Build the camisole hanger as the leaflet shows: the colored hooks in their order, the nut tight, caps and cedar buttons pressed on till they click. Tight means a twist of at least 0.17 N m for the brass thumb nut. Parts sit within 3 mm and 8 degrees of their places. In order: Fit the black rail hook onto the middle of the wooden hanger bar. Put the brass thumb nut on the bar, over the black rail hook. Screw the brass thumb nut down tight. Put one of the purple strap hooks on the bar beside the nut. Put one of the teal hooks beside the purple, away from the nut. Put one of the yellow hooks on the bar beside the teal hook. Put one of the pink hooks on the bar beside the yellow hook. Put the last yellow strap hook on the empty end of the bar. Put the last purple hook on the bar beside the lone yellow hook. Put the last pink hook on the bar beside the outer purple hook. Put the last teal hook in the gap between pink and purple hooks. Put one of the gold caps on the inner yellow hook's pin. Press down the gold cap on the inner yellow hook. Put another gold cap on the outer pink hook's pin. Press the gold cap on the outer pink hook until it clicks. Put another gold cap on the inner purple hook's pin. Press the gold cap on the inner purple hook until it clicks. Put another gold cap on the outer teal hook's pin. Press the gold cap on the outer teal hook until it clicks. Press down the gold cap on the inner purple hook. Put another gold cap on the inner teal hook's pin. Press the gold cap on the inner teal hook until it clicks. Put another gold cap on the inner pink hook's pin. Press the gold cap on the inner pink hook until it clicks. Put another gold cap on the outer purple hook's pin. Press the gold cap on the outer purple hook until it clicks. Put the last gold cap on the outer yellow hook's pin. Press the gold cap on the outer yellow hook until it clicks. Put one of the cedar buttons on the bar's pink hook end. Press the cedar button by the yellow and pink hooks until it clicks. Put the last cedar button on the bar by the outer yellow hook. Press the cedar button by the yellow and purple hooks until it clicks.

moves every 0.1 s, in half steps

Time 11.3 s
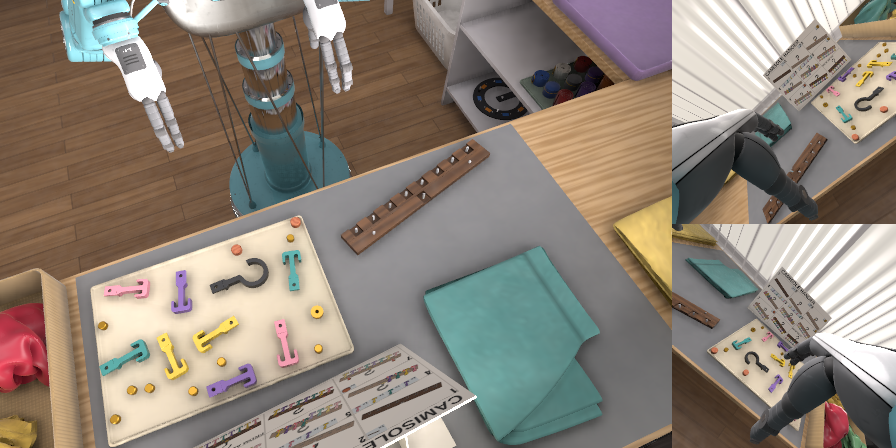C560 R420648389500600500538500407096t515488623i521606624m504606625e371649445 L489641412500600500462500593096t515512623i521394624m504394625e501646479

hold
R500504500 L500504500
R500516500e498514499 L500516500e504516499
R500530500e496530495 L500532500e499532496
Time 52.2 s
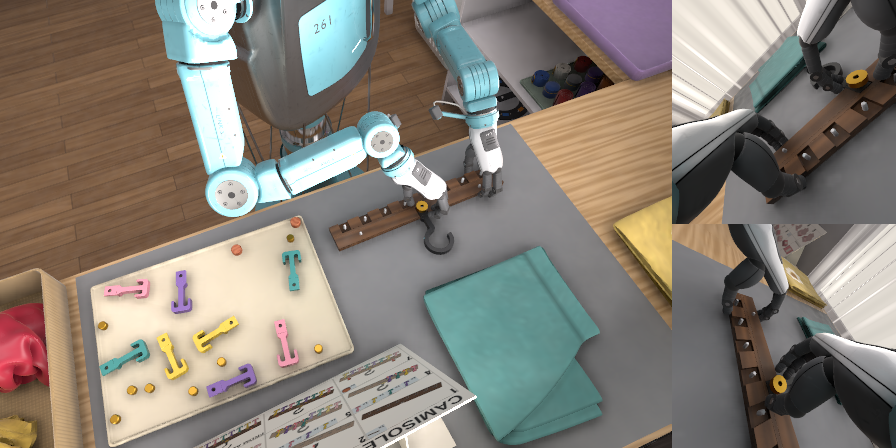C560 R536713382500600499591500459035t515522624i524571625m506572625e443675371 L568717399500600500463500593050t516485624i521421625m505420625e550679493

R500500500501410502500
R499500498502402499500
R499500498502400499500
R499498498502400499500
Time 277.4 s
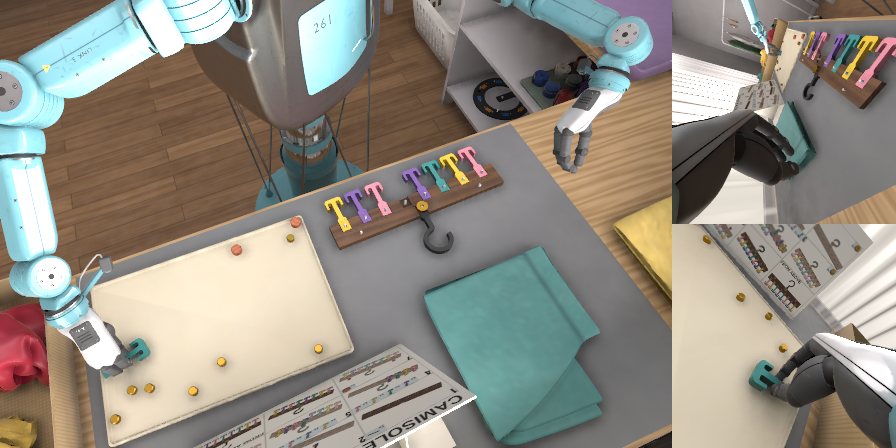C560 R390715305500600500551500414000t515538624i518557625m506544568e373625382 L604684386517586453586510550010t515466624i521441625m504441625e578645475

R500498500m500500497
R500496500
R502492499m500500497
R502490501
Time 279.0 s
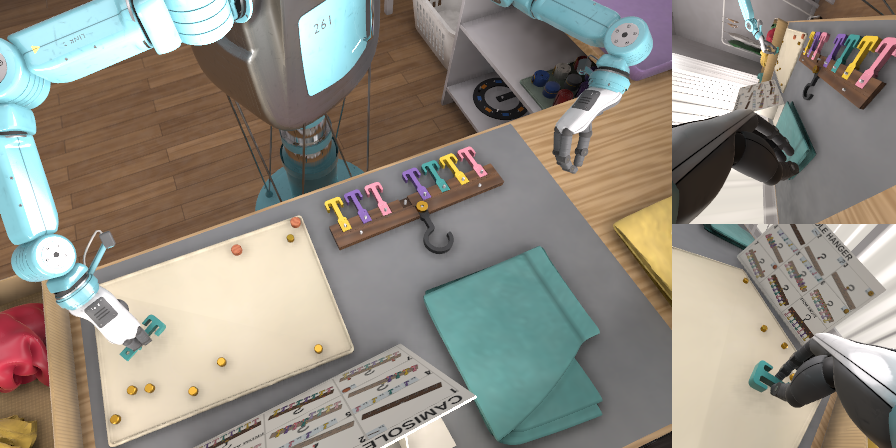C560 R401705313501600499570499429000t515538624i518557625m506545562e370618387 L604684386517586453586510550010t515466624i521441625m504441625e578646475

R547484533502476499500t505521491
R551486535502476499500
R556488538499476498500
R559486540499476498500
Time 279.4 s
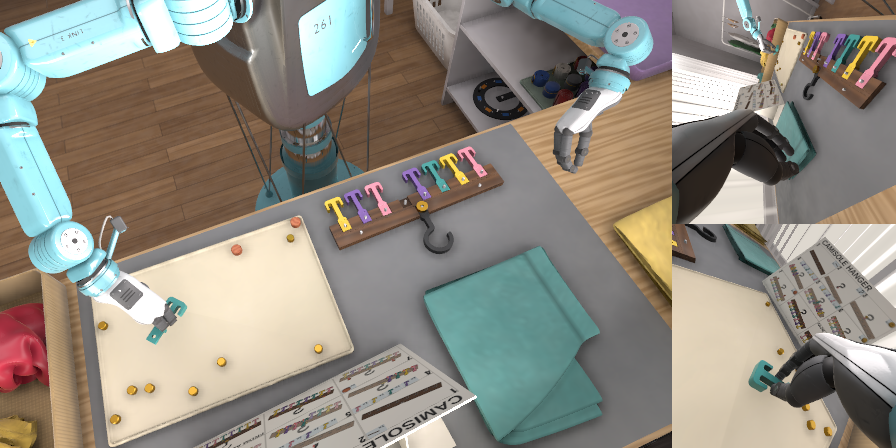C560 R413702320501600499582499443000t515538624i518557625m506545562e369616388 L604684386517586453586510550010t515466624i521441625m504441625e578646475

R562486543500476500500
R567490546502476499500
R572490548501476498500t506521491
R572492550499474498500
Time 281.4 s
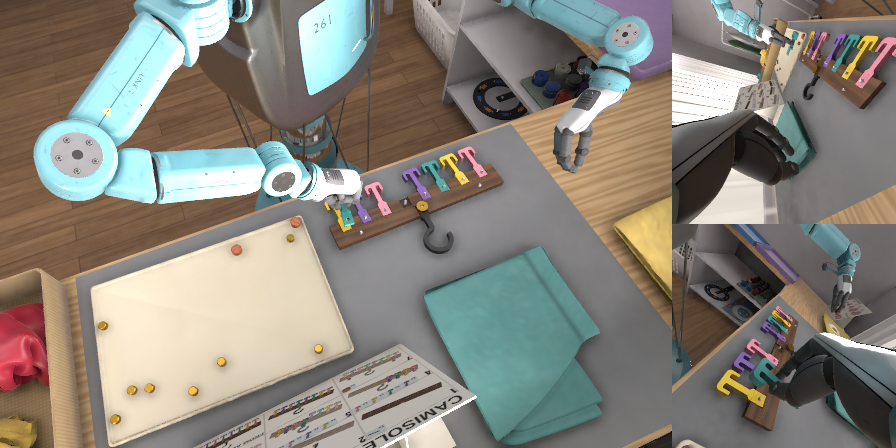C560 R495699376503600502596496529000t518538624i518557625m506545562e411620344 L604684386517586453586510550010t515466624i521441625m504441625e578645475

R559508542502482499500
R557510540501486498500
R551512535499492498500
R547512533500496500500e564520492
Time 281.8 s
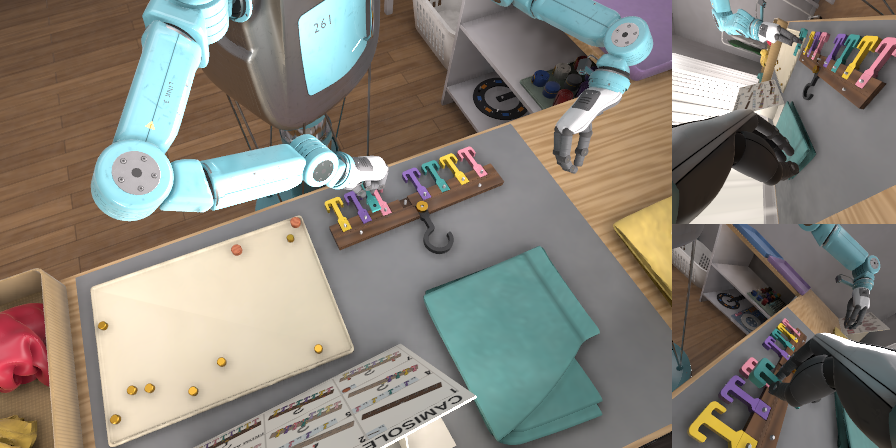C560 R507702384503600503592496539000t518538624i518557625m506545562e427625340 L604684386517586453586510550010t515466624i521441625m504441625e578645475

R544510529500498500500
R541510526
R534512526
R529514523
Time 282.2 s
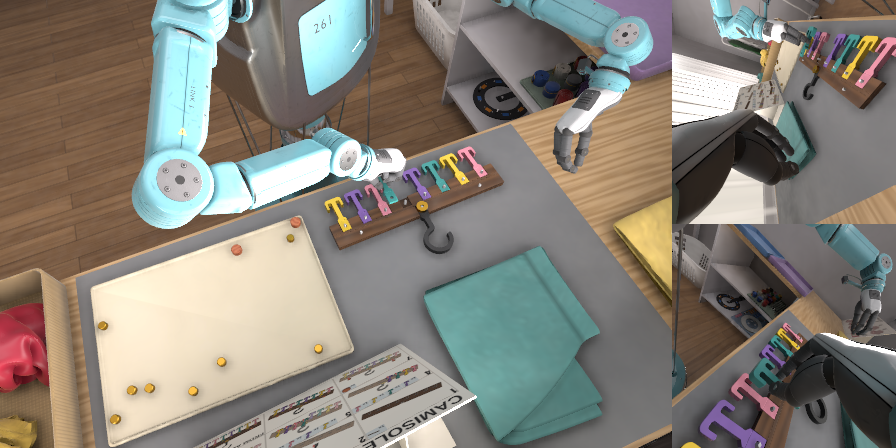C560 R515704390503600503592496540000t518538624i518557625m506545562e438629339 L604684386517586453586510550010t515466624i521441625m504441625e578646475

R526512518
R521514515
R518514512t502521491i502477489
R515512510
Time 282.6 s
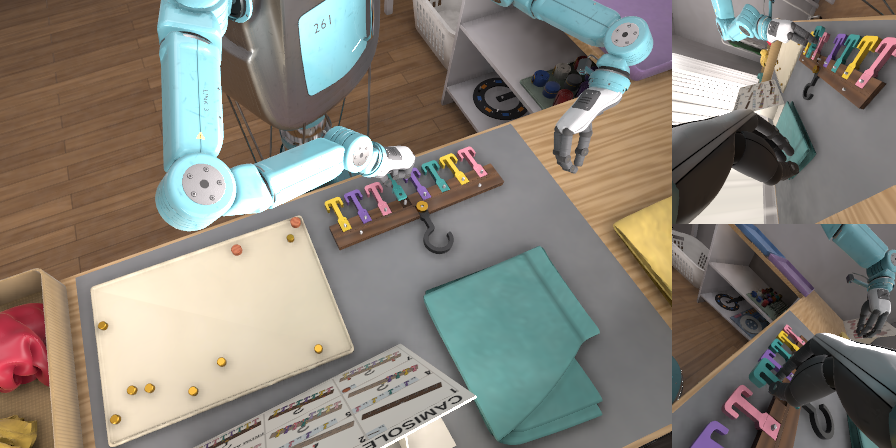C560 R521707394503600503592496540000t518538624i518557625m506545562e444633340 L604684386517586453586510550010t515466624i521441625m504441625e578646475

R512512507
R508512506
R505512505
R505510503
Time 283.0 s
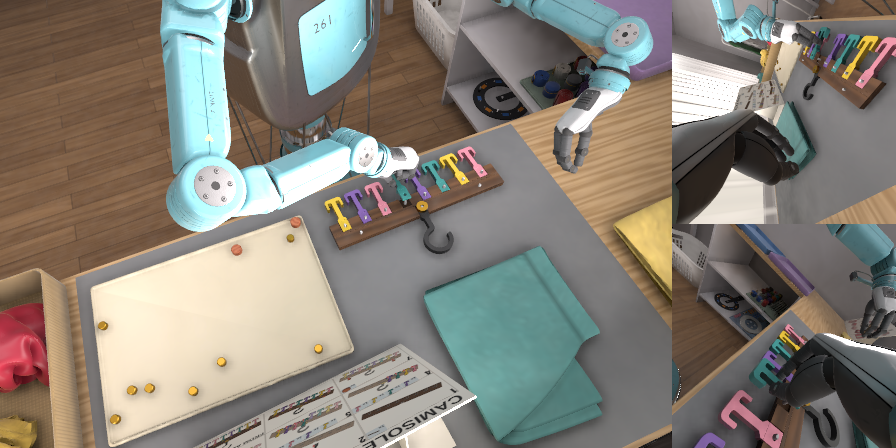C560 R523710395503600503592496540000t518538624i518557625m506545562e447636341 L604684386517586453586510550010t515466624i521441625m504441625e578646475

R502508501
R502508501
R501506502
R500504500
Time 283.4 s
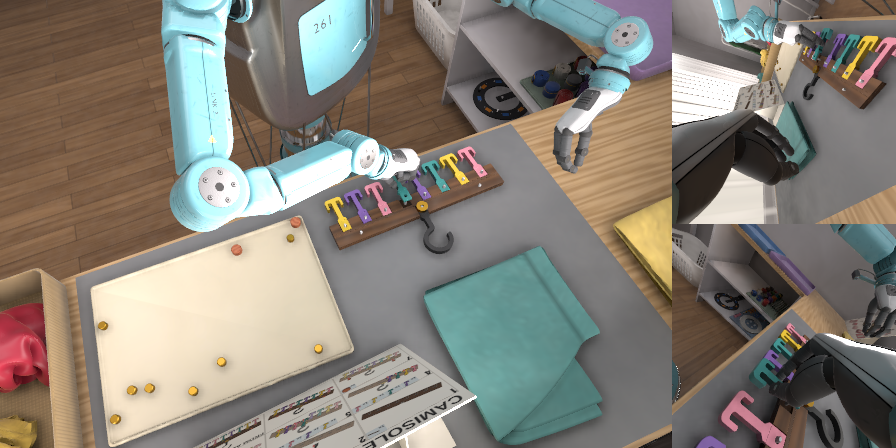C560 R523711395503600503592496540000t518538624i518557625m506545562e447637342 L604684386517586453586510550010t515466624i521441625m504441625e578646475

hold
hold
hold
R500502500499500498500
R499506498499500496500
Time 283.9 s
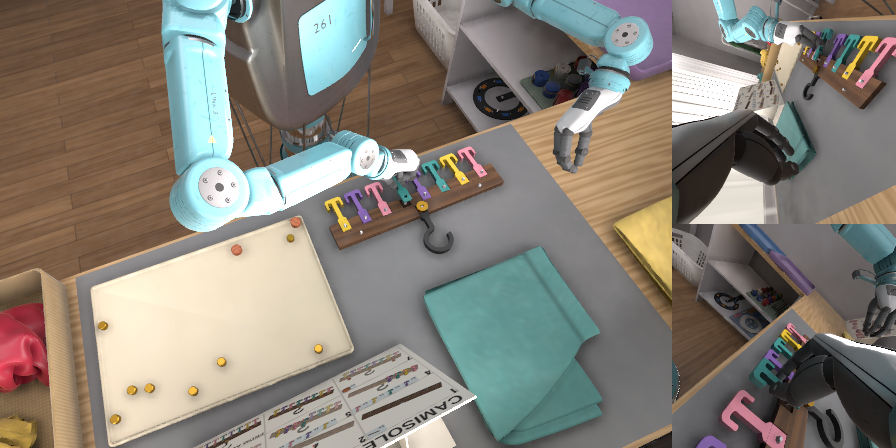C560 R523712395504600503592496540000t518538624i518557625m506545562e447637342 L604684386517586453586510550010t515466624i521441625m504441625e578646475

R499510498499502496500
R501510498499502496500
hold
R500500500499500498500
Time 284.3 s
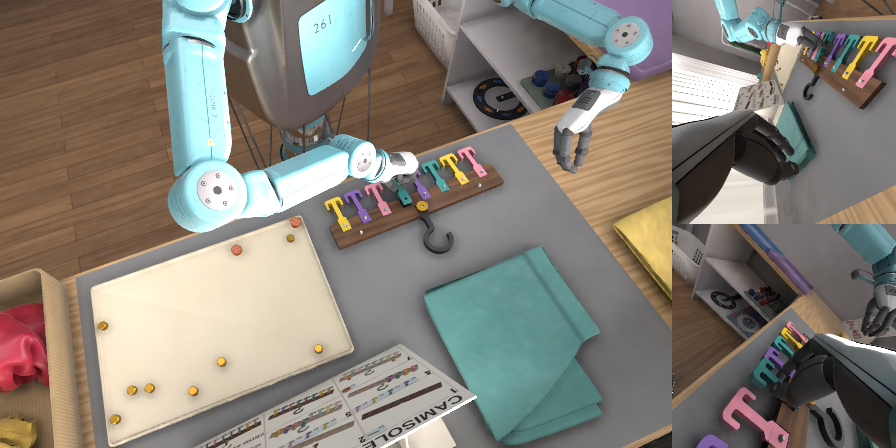C560 R524713395506600502592494539000t518538624i518557625m506545562e446639343 L604684386517586453586510550010t515466624i521441625m504441625e578646475

R498500501
hold
hold
R500502500498500501500
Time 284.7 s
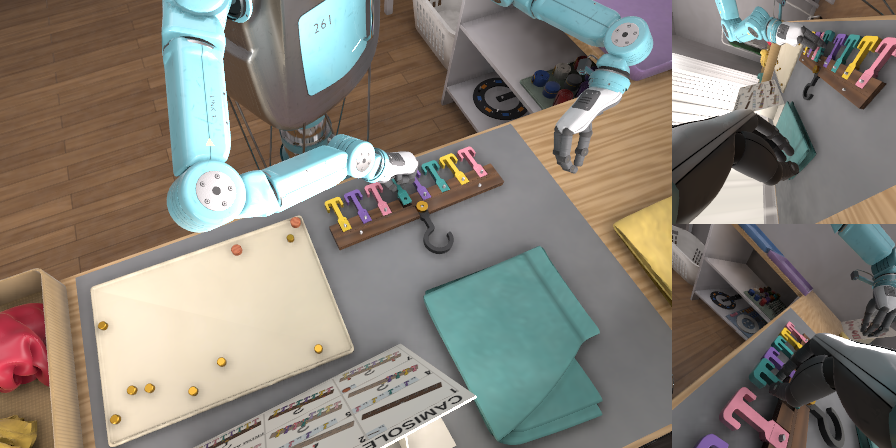C560 R523713395507600502592493539000t518538624i518557625m506545562e445639343 L604684386517586453586510550010t515466624i521441625m504441625e578646475

R501502498
R501504498
R500506500
R498506501500502500500
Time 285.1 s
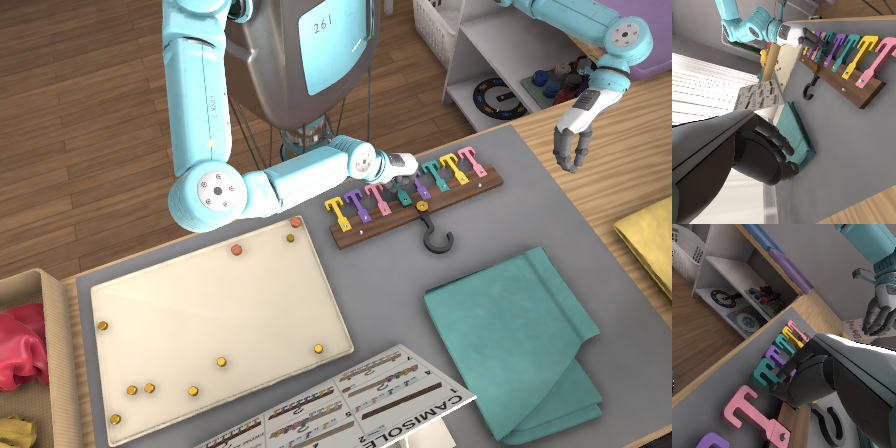C560 R523715395506600501592494539000t518538624i518557625m506545562e446640343 L604684386517586453586510550010t515466624i521441625m504441625e578646475

R500506500
hold
hold
hold
hold
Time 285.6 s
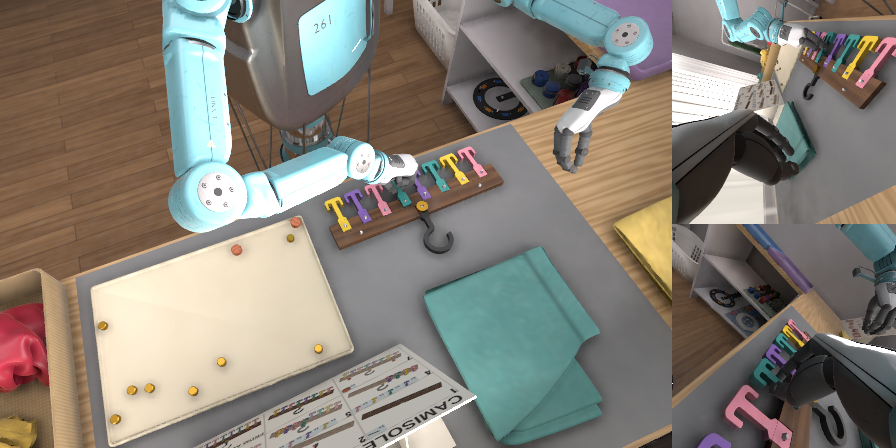C560 R524715395507600501592494538000t517538624i518557625m506545562e445641343 L604684386517586453586510550010t515466624i521441625m504441625e578646475

R500502500501500498500t502520492
R500506500
R500508500
R502506499
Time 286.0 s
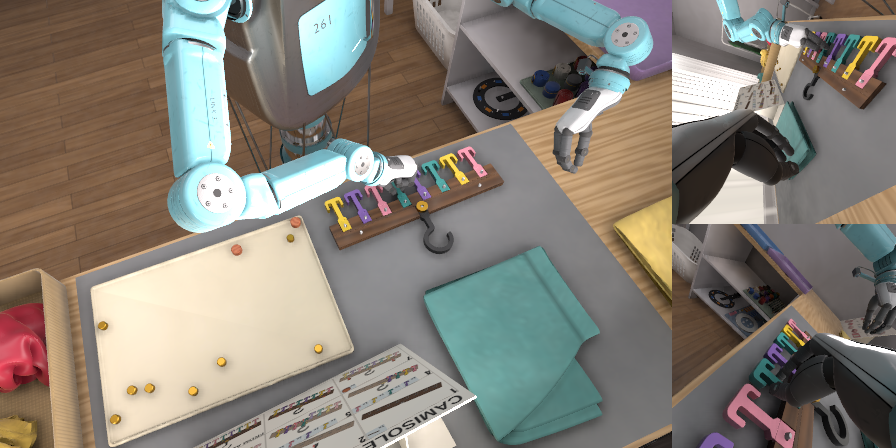C560 R524716395508600501592492538000t517538624i518557625m506545562e445642343 L604684386517586453586510550010t515466624i521441625m504441625e578646475

R502504499
R500504500
R500502500
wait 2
Rt501511496i501488495
Rt500501500i500499500
Rt500499500i500501500
Rt500499500i500501500
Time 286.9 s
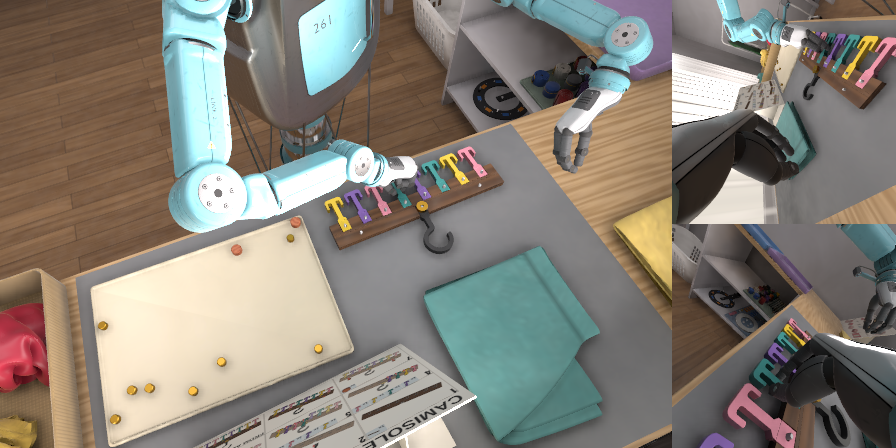C560 R524717395508600501592492538001t517536624i518558626m506545562e445642344 L604684386517586453586510550010t515466624i521441625m504441625e578646475

Rt500498500i500502500
Rt500498500i500502500
Rt499492500i499507500m500499504
Rt499494500i498505500m500498507
Rm500498507
